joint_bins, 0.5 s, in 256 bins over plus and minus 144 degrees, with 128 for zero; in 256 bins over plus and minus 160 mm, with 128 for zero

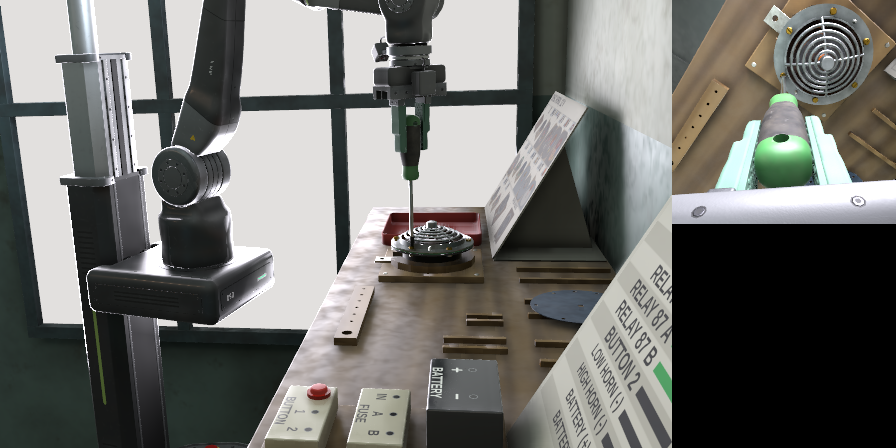R joints 5 26 73 0 81 -150, 548 -109 223, 1 0 -100, 57 82 0, 31. Torso joints 424. Base. Camera 893 -1253 378, -38 90 -23, 93 38 -4

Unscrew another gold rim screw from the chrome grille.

128 128 127 128 129 137 50 128 128 128 128
